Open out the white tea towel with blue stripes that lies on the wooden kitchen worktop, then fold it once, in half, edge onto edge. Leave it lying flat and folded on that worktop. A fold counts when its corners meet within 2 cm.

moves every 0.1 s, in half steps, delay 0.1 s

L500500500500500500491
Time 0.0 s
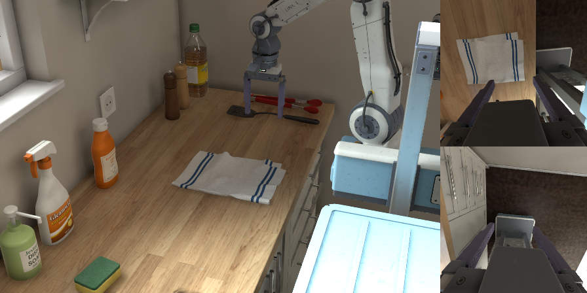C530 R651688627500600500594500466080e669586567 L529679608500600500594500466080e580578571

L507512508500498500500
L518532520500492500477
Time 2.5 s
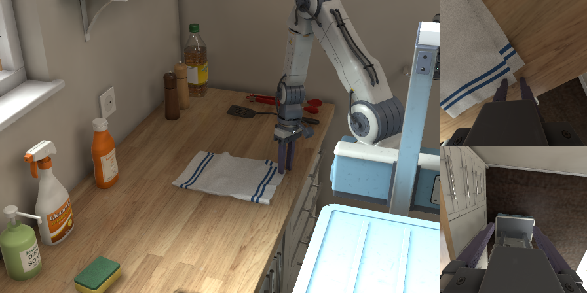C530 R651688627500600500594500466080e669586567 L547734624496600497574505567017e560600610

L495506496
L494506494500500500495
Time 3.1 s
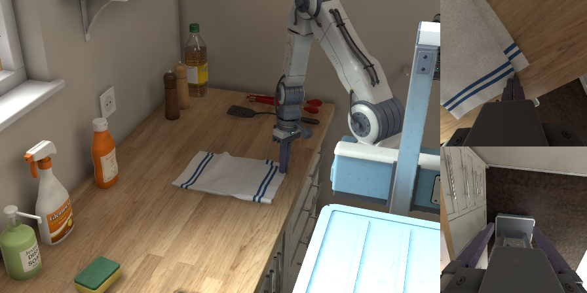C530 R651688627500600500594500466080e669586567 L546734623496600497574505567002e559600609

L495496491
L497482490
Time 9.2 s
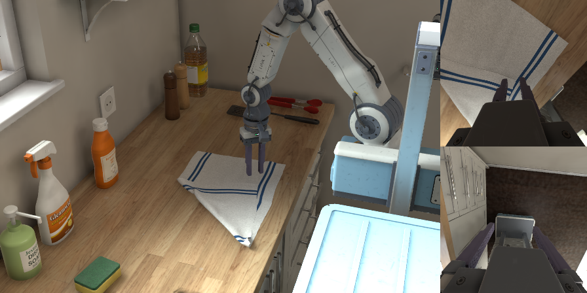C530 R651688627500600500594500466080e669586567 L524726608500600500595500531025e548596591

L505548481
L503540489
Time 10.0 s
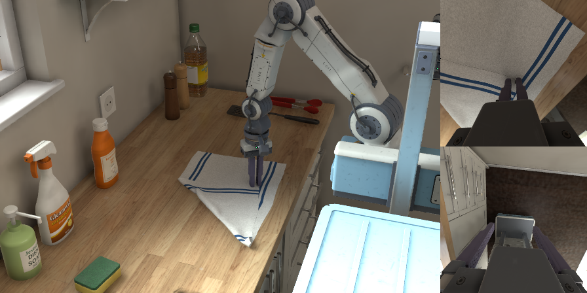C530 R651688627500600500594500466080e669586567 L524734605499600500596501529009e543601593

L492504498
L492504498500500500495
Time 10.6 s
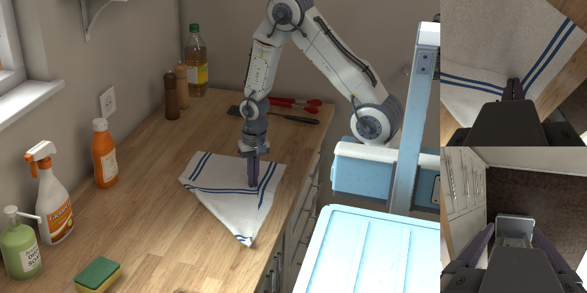C530 R651688627500600500594500466080e669586567 L522734604499600500596501529002e542601592

L489460492
L485446490
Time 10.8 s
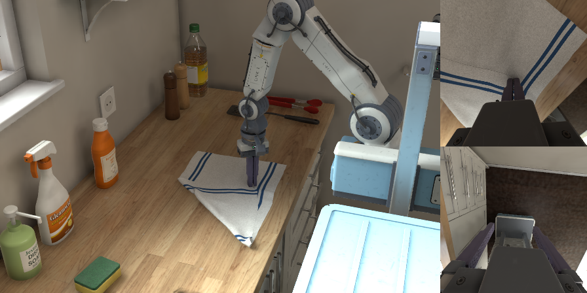C530 R651688627500600500594500466080e669586567 L521732604499600500596501529002e544599591

L486456492
L493476495
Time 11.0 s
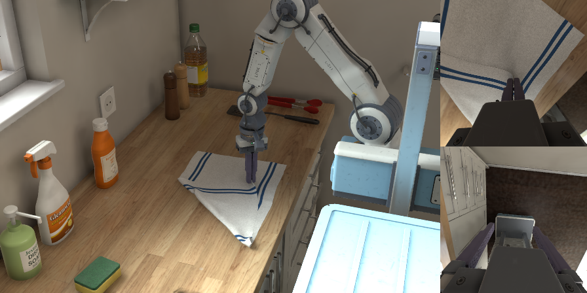C530 R651688627500600500594500466080e669586567 L520727603499600500596501529002e546596588

hold
hold
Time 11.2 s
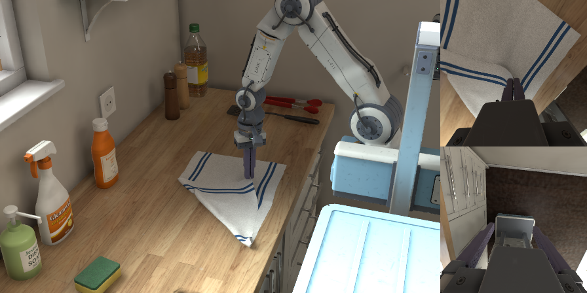C530 R651688627500600500594500466080e669586567 L519726603499600500596501529002e547595588

hold
L489476492
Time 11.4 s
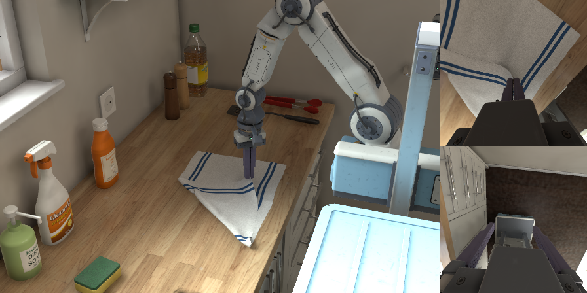C530 R651688627500600500594500466080e669586567 L519726603499600500596501529002e547595588

L477450483
L455422468
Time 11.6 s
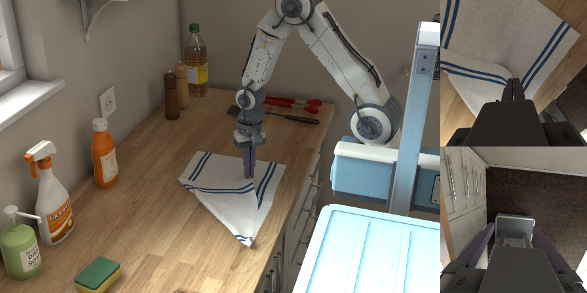C530 R651688627500600500594500466080e669586567 L518724602499600500596501529002e548593586

L441412455
L423412445499498498500
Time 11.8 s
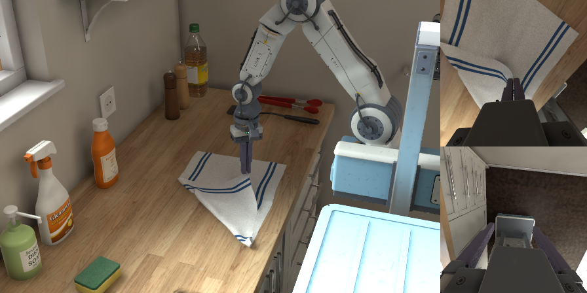C530 R651688627500600500594500466080e669586567 L514717599499600500596501529002e551590581

L412422437497496499500
L404436432497494499500
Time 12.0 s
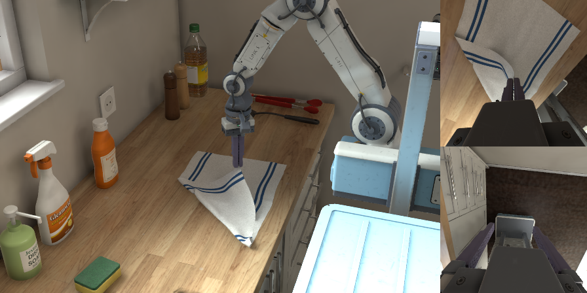C530 R651688627500600500594500466080e669586567 L507709594500600500596500530002e551589577

L397452427496494500500
L392470423496494500500
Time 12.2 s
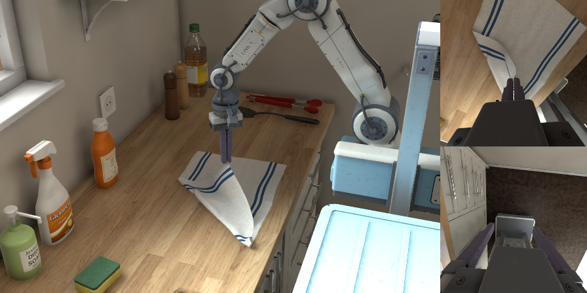C530 R651688627500600500594500466080e669586567 L498703589500600500595500531002e549590573

L389486420496494500500
L391506421497492502500
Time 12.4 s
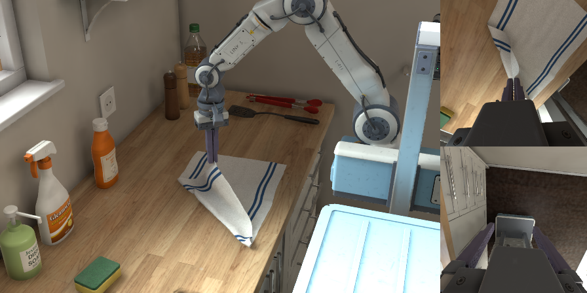C530 R651688627500600500594500466080e669586567 L489701582500600498594500533002e544593571

L392522423498492501500
L396542425498492501500
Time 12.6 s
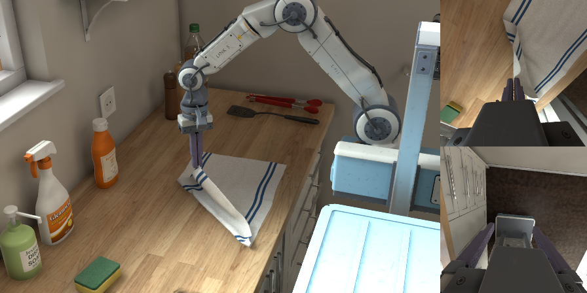C530 R651688627500600500594500466080e669586567 L479701575500600498594501535002e537598568

L400558428497494502500
L408576435497494502500
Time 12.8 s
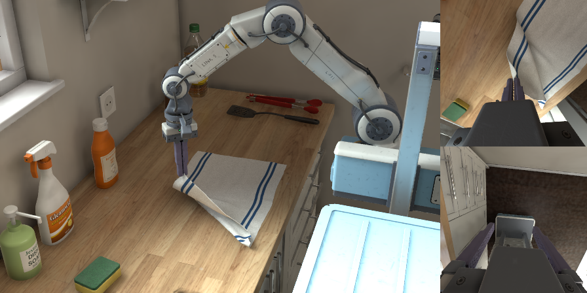C530 R651688627500600500594500466080e669586567 L470705569501600497593501537002e530605566

L417590441497494502500
L431600451497494502500
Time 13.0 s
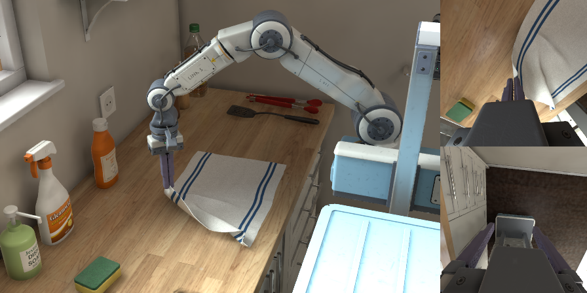C530 R651688627500600500594500466080e669586567 L462712563500600496592501539002e523614563

L446602461498494501500
L463590475498496501500
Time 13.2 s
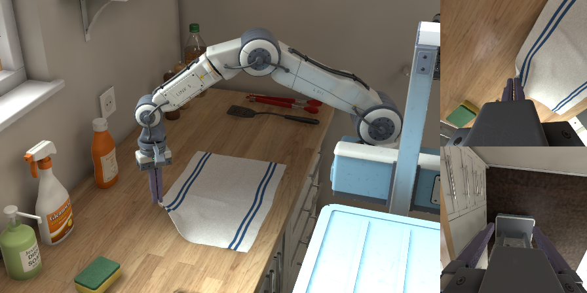C530 R651688627500600500594500466080e669586567 L456721559501600495591501540002e518623562

L475572484
L487542493
